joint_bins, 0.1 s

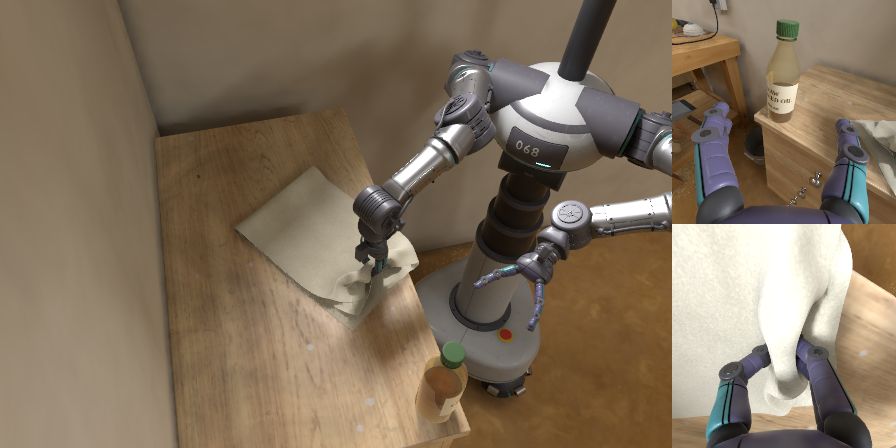R joints 112 -21 -43 56 -130 74 85, 450 -170 899, 0 0 -100, 26 97 0, 0, tips 0 -10 96, 8 -1 97, -8 -1 96. L joints 121 32 57 110 23 50 16, 479 73 1023, 93 -23 -28, -24 -97 0, 83, tips 0 50 96, 8 -49 96, -8 -49 97. Torso joints 266. Camera 1003 78 1790, -54 -32 -78, -51 86 0

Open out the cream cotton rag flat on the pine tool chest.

132 130 126 127 127 133 126 0 128 128 128 128 128 128 128 128 128 128 128 128 128 128 128 128 255 128 128 128 128 128 128 128 128 128 128
